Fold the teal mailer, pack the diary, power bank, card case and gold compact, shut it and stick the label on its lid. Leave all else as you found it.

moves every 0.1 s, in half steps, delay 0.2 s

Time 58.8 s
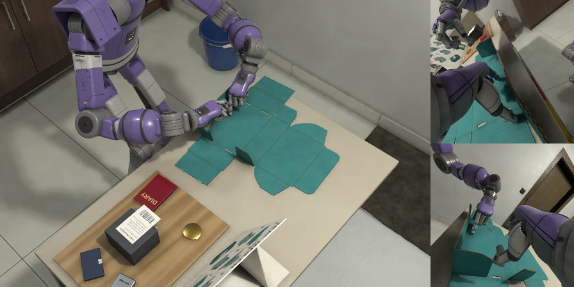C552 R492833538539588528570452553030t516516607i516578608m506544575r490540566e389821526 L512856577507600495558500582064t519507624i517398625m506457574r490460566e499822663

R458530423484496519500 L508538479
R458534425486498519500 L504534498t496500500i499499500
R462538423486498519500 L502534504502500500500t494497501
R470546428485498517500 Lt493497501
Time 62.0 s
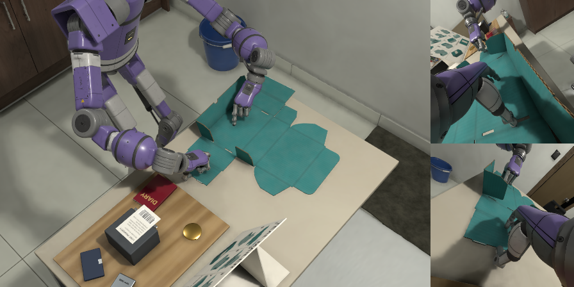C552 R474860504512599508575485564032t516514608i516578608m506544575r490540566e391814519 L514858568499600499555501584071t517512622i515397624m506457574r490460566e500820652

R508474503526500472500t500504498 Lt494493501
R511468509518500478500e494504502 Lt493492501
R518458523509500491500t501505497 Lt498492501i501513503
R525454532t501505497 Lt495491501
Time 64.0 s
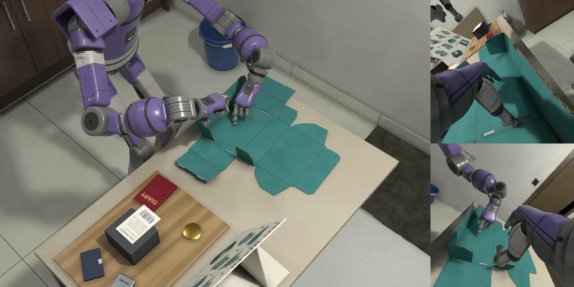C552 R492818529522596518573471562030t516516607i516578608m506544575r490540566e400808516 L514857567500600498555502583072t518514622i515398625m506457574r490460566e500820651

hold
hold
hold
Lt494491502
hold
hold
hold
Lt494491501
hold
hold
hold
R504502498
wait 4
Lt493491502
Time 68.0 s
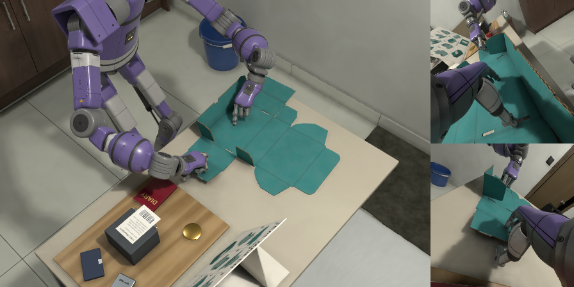C552 R474860504513599511575483564030t516516607i516578608m506544575r490540566e390813519 L514857567499600498555502583072t517514622i515398625m506457574r490460566e500820652

R509454509507500491500
R513448513507500491500
R520446518507500493500
R524444522507500493500
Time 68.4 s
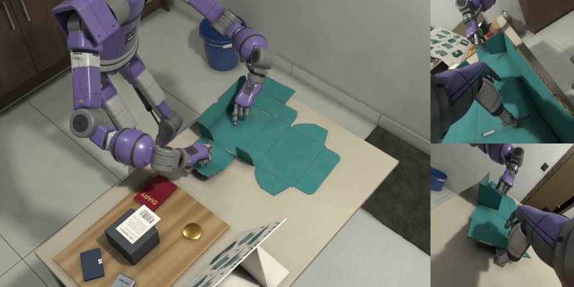C552 R477852510519597515574476563030t516516607i516578608m506544575r490540566e389813519 L514857567499600498555502583072t517514622i515398625m506457574r490460566e500820652

R529442530t501500500
R533440537
R540444547
R547448556
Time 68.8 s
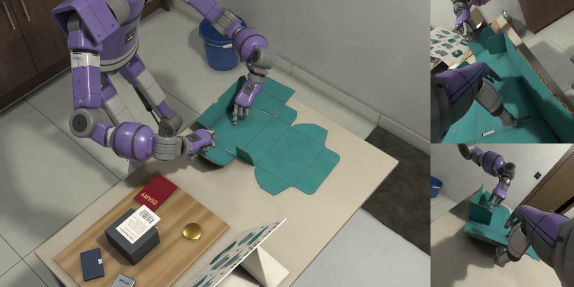C552 R481841515523596518573471562030t516516607i516578608m506544575r490540566e390812518 L514857567499600498555502583072t517514622i515398625m506457574r490460566e500820652

R551458562
R549462558t500501500 Li501513503
R526448528
R502436496
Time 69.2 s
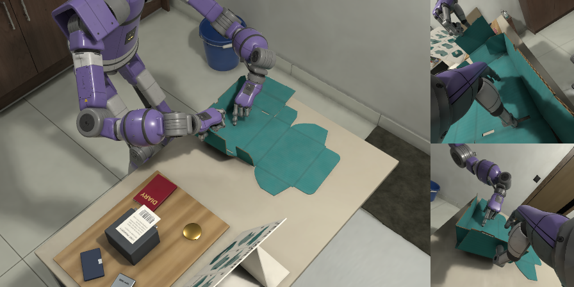C552 R490829527522596518573471562030t516516607i516578608m506544575r490540566e397811518 L514858567499600498555502583072t517514622i515398625m506457574r490460566e500820652

R493456487
hold
R504500496
hold
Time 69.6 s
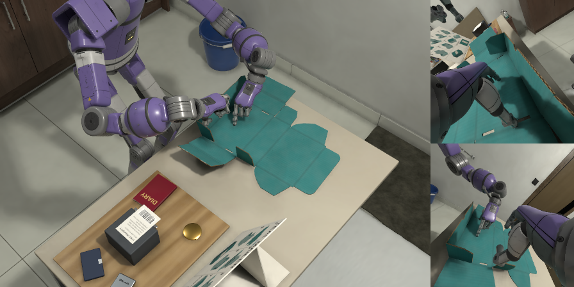C552 R492818530522596518573471562029t516517607i516578608m506544575r490540566e400808516 L514858567500600498555502584071t517513622i515398625m506457574r490460566e500820652

hold
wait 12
Li500514502
hold
Li500514503
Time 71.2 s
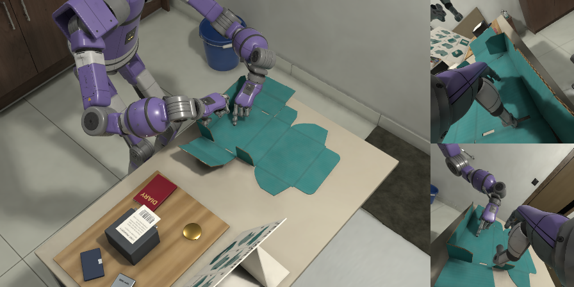C552 R492817529522596518573471562029t516517607i516578608m506544575r490540566e400808516 L514858567500600498555502584071t517513622i515398625m506457574r490460566e500820652

hold
Li500514503
hold
hold
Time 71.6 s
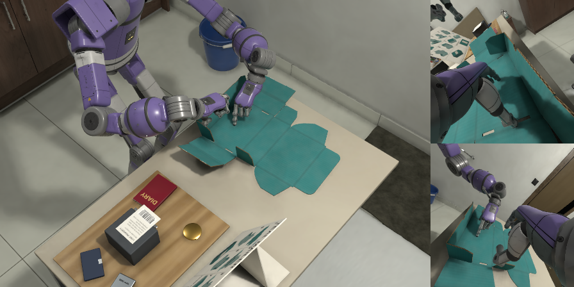C552 R492817529522596518573471562029t516517607i516578608m506544575r490540566e400808516 L514858567499600498555502583072t517514622i515398625m506457574r490460566e500820652

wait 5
R509512513497512508500t499495505i499505506 L500488504t497490503i500512502
R514522529493524515500t499491512i499510515 L498448506i500515499
R515522537491530517500t499487515i499513516 L501420510496500500500t501495501i501511494
R513520539491532517500t499485511i500514509 L502422522490496505500t501499500i500507487
R515520539491532517500t500485505i501510503 L505440536483492511500t501500500i501508486
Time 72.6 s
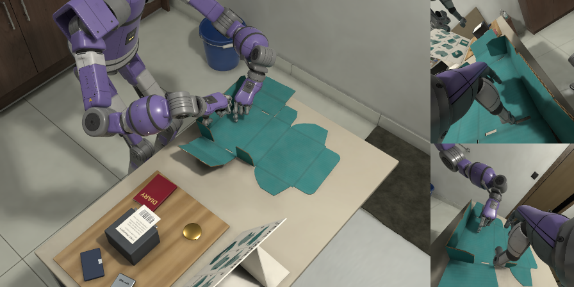C552 R494821533517598513581478554041t515509616i515587620m506544575r490540566e401809516 L514850568500600499555501583055t514505624i515412625m506457574r490460566e503818653

R515524537491530515500t502490501i501507500 L508456546475490514500t501485501i501508500m500500499r500500499
R515530537493528515500t500495500i500505499 L508464552471490514500t500497500i500499499m500500501r500500501
R515536535493524513500t500497499i500503499 L506468554471490516500t500496499i500501494m500500501r500500501
R513550531495518510500 L505474556471490516500t500497495i500500492
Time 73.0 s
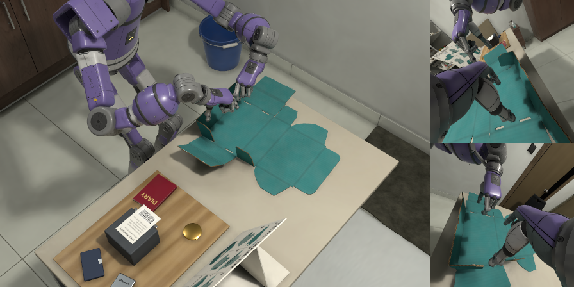C552 R496825540508600504593490537064t516493624i515600625m506544575r490540566e404810518 L515839574494599486550515585047t515501625i516421613m506457574r490460566e502819661

R510566527497514508500 L497480558471488516500t500489489i500501496
R508584525e494528525 L483494562471488516500t501486486i500501500r500500499
R508592523498502500500 L471510563471490516500t501484496i501509497m500500497r500500497
R506592520 L470530551479492512500t499505502i500500499m500500499r500500499
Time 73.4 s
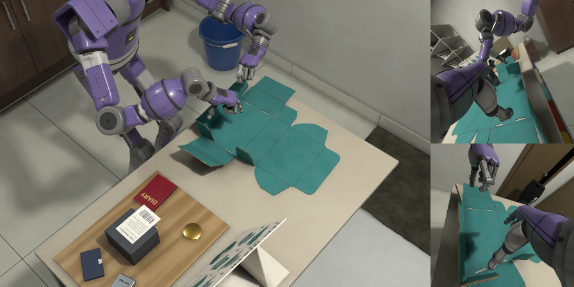C552 R499837547500600500598500522069t516490623i515603624m506544575r490540566e408815524 L515832587484591462539541582035t516489617i516422608m506457575r490460567e492823681

R505586516500500500500 L475548534487494507500t500503496i500497500r500500501
R502574506 L479560516492498505500t500503493m500500501
R500556502 L484562503
R498536500t499501501 L492540499t500499496
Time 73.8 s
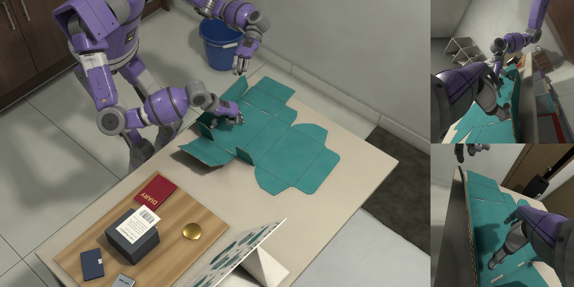C552 R500856551500600500598501522068t516490623i515603624m506544575r490540566e406821529 L509839596480583448531555577031t516485612i516423607m506457573r490460566e478828689

Rt498503501 Lt500499498
Rt501505502 L504504498
R494536497
Rt501507502
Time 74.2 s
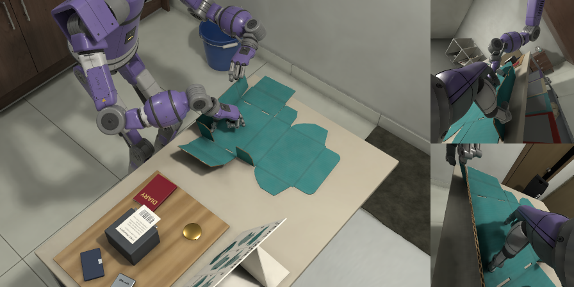C552 R501857551502600500598498522072t515486622i514602624m506544575r490540566e406822530 L507845596479583448531556577029t516484607i516422607m506457574r490460566e476829689

Rt500508502i501502499
L506502496
Rt500509503i502502500
Rt500510503i502500500
